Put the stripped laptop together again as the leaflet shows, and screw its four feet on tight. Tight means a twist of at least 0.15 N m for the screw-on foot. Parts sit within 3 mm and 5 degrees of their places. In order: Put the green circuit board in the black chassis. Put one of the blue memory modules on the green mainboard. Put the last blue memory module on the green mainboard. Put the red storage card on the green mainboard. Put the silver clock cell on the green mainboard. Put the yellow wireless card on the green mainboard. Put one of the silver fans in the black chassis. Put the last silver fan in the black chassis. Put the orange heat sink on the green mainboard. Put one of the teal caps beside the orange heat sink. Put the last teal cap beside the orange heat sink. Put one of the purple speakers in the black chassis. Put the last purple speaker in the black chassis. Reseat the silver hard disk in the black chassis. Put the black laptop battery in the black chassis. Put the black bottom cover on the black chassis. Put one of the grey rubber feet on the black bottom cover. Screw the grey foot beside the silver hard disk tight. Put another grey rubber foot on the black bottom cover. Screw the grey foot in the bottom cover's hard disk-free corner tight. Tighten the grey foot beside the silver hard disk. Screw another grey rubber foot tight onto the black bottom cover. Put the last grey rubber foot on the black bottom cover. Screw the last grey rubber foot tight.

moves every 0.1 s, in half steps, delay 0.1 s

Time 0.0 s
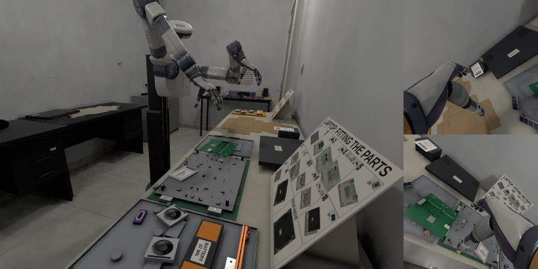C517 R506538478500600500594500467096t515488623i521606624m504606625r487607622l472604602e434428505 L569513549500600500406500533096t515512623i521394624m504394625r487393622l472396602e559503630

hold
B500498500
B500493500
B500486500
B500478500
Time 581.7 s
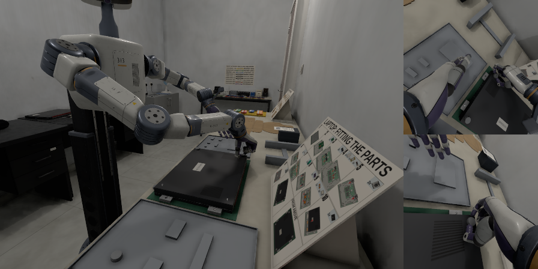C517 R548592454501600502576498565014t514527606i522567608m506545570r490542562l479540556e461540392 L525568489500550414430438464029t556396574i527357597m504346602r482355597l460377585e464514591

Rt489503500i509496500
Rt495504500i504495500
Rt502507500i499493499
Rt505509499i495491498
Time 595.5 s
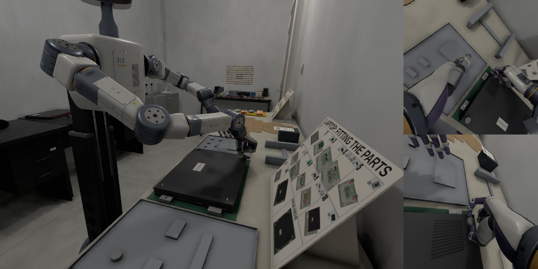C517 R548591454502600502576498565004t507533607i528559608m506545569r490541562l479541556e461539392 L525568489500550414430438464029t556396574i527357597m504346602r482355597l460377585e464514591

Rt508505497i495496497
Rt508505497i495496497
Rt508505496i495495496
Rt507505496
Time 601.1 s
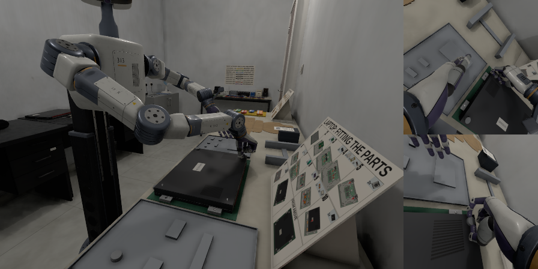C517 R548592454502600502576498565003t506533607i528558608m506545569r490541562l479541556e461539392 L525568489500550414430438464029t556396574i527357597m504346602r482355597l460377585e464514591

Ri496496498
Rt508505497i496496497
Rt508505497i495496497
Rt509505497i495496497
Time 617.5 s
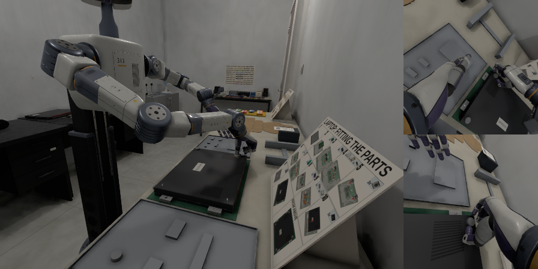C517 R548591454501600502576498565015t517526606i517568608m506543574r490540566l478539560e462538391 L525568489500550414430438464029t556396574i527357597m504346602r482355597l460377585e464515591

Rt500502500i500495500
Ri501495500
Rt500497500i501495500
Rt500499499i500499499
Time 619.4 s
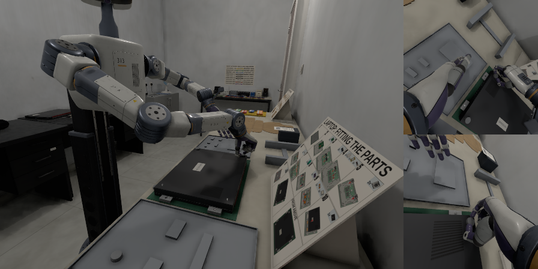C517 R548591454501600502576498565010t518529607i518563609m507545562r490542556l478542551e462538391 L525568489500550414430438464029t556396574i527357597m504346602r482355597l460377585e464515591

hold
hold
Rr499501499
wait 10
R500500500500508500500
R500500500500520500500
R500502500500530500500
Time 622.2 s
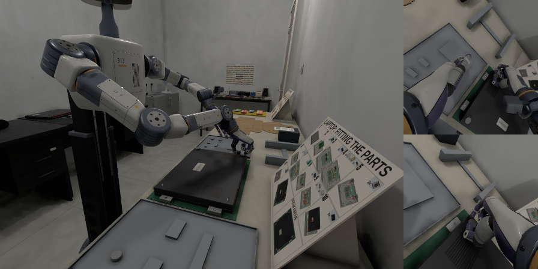C517 R548591456502600502600498498005t519532605i519560608m507545562r490543556l478542551e459544400 L525568489500550414430438464029t556396574i527357597m504346602r482355597l460377585e464515591

R500500497500524500500t500505499i501492496
R498500496499514502500t499505499i501492496
Ri501492496
Rt499504499i501492496
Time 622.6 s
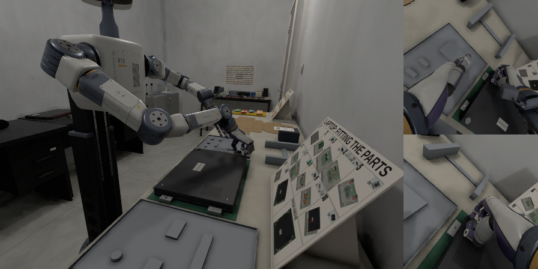C517 R548591456502600502599499483001t519535605i519558608m507545562r490543556l478542551e460544403 L525568489500550414430438464029t556396574i527357597m504346602r482355597l460377585e464515591

Rt499504499
R498500499500500500500t499503499i501494497m500500501r500500501l500500501
Rt498497502i500500498m500499505r501498503
Rt498493502i499508499m500499509r500498506l501498505
Rt498490502i499510500m500501508r500498509l501497507
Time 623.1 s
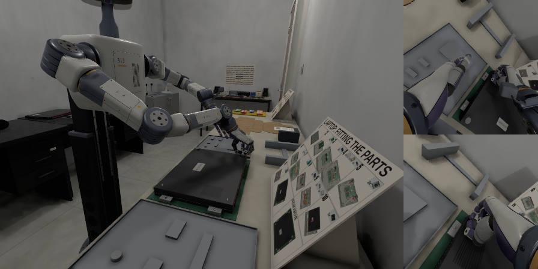C517 R548591456502600502599499483000t519536605i518557607m507544566r490541558l478542552e460544404 L525568489500550414430438464029t556396574i527357597m504346602r482355597l460377585e464515591

Rt499492501i499510501m500500505
Rt500496500m500500504r500500504l500500504
Ri500501500l500500502
hold
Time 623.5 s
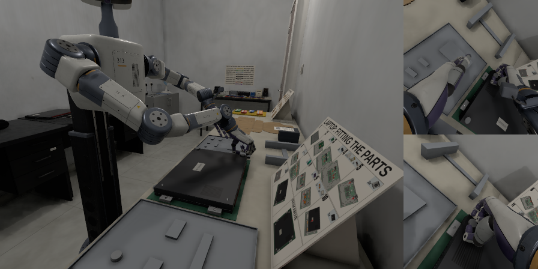C517 R548591456502600502599499483014t517527606i517568608m507544573r490540566l479539559e460544403 L525568489500550414430438464029t556396574i527357597m504346602r482355597l460377585e464515591

hold
hold
hold
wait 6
R501500498500486500500
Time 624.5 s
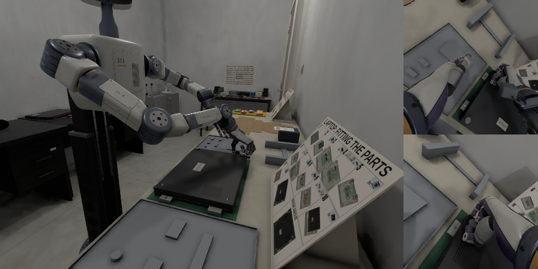C517 R548591456502600502599499483014t518527606i517567608m507544574r490540566l479539559e460544404 L525568489500550414430438464029t556396574i527357597m504346602r482355597l460377585e464515591

R504500495500462500500
R506500492498444499500
R508498494498440499500
R505498497500446500500
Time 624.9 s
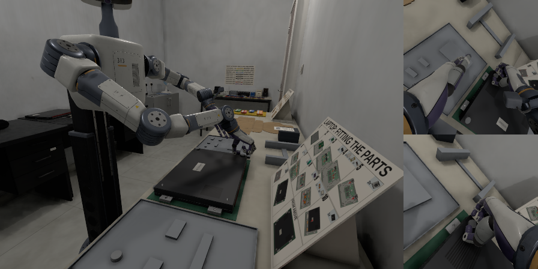C517 R549591456501600502599498513014t518526607i517567608m507544574r490540566l479539559e460542397 L525568489500550414430438464029t556396574i527357597m504346602r482355597l460377585e464515591

R507500495501452498500
R508500494501454498500t497502499
R508500491498456499500
R508500491498456499500t495503499
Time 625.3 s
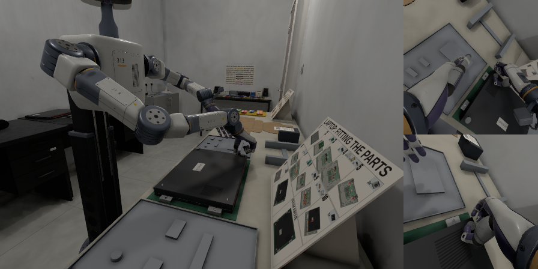C517 R549591456501600502589498546016t521525607i517567608m507544574r490540566l479539559e461540395 L524568489500550414430438464029t556396574i527357597m504346602r482355597l460377585e464515591

R509502489498458499500t493503498
R510502485498458499500t492504498
R501502498500504500500t491504498
hold
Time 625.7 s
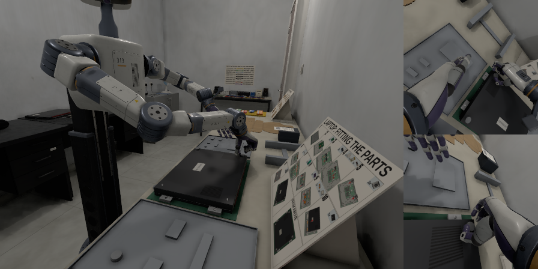C517 R549591457502600502572498569015t524525607i517567608m507544574r490540566l479539559e462538395 L524568489500550414430438464029t556396574i527357597m504346602r482355597l460377585e464515591

Rt489504498
Rt491504498
hold
Rt491505497
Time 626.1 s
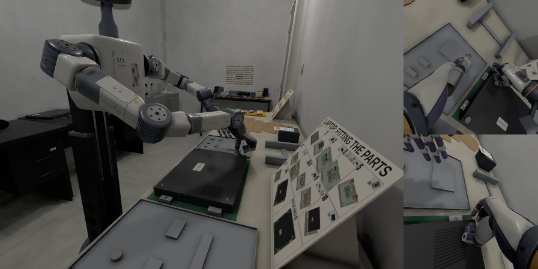C517 R548591458502600502579498561015t518525607i517567608m507544574r490540566l479539559e462539394 L524568489500550414430438464029t556396574i527357597m504346602r482355597l460377585e464515591

R509500489500512500500e502492494
R511500491500528500500e506484487
R511500491500538500500t492505497e510478485
R509500489502542501500e512476489
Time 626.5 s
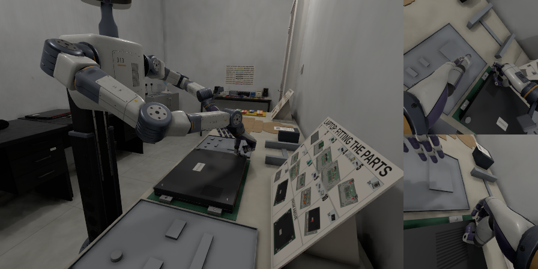C517 R548591458502600502586497551015t516526607i517567608m507544574r490540566l479539559e462537392 L524568489500550414430438464029t556396574i527357597m504346602r482355597l460377585e464515591

R508500491502542501500t494506497e512474495
R509500492500540500500e516472500
R508498494500528500500t496506497
hold
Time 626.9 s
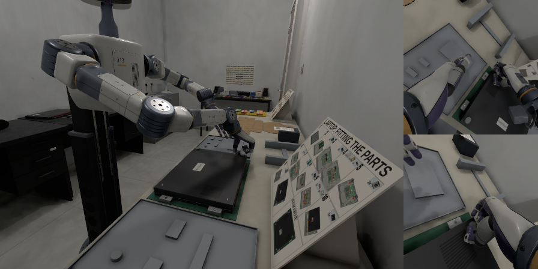C517 R548591457502600502597497525014t514526606i517567608m507544574r490540566l479539559e465532392 L524568489500550414430438464029t556396574i527357597m504346602r482355597l460377585e464515591

Rt499506497
hold
Rt501503498i500496500
Rt502501499i500495500
R504500495t502500500i500495500
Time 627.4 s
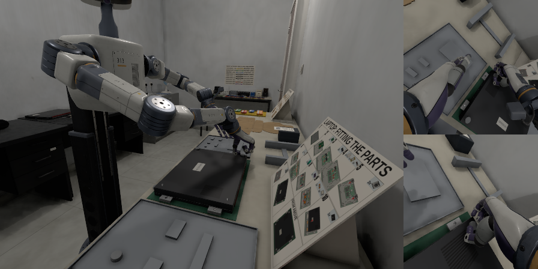C517 R549591457502600502597498523013t515526607i517565608m507544574r490540566l479539559e465532392 L524568489500550414430438464029t556396574i527357597m504346602r482355597l460377585e464515591

Rt501500500i500495500
Ri501495500
R500500500i501495500
Ri501495500
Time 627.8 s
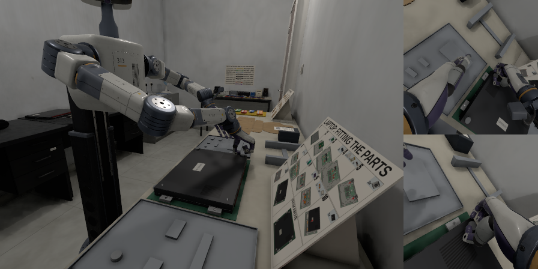C517 R549591457502600502597498523010t517526607i518559608m507544574r490540566l479539559e465532392 L525568489500550414430438464029t556396574i527357597m504346602r482355597l460377585e464515591

Ri500495500
Ri500495500
Rt500501499i500499499
Rt500504499i500499498m500500499r500500499l500500499
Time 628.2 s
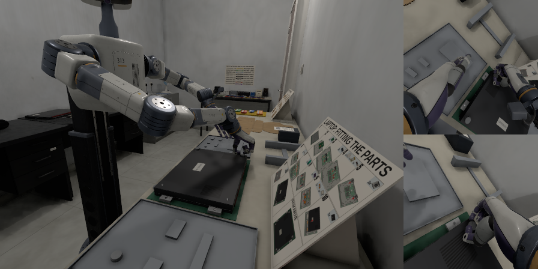C517 R549591457502600502597498522008t517526607i519553608m507544574r490540566l479539559e465532392 L525568489500550414430438464029t556396574i527357597m504346602r482355597l460377585e464515591

Rt501506498i501497497m500500497r500500497l501500497
Rt500507497i501495497
Rm500500497r500500497l501501497
Rt500507497i501496499m500500497r500500497l501500497
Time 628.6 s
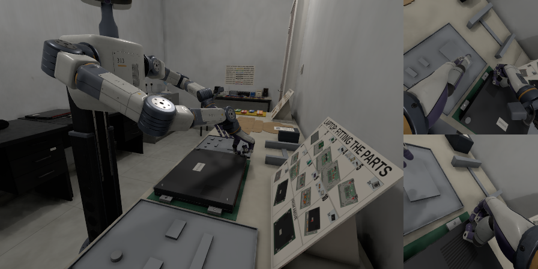C517 R548591457502600503597498523001t519531606i520550605m507544572r490540563l479539557e465532392 L524568489500550414430438464029t556396574i527357597m504346602r482355597l460377585e464515591

R503500497m500500497l500500498
R500500497t499505499i500497500m500500497r500500497l500500498
Rt499505499i500497499m500500497r500501497l500500498
Rt499505499i500497499m500500497l500501498
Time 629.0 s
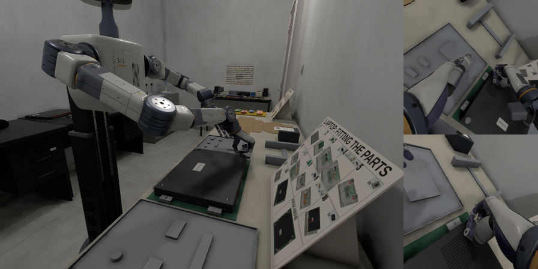C517 R548591457502600502597498523000t519536604i520548605m507544568r490540560l479539554e465532392 L525568489500550414430438464029t556396574i527357597m504346602r482355597l460377585e464515591

Rt499506499m500500497r500501498
Rm500500497r500501498l500501499
R501502498m500501498l500501499
Rm500501498r500501499l500501499
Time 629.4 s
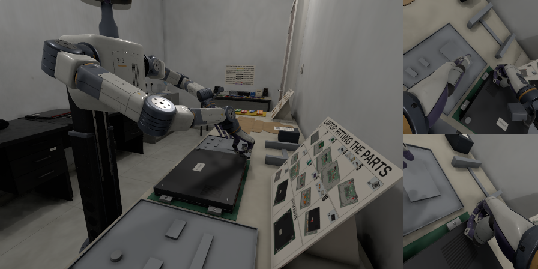C517 R548590457502600502597498522000t519537605i520548606m507544564r490541557l479541552e465532392 L524568489500550414430438464029t556396574i527357597m504346602r482355597l460377585e464515591

Rr500501499l500501499
R498502499
Rr499501499
hold
hold
hold
R500500500
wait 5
R500496500i501497498m500500501
R500492500500498500500t500502499i500501499m499500503r500499503l501499503e505484497
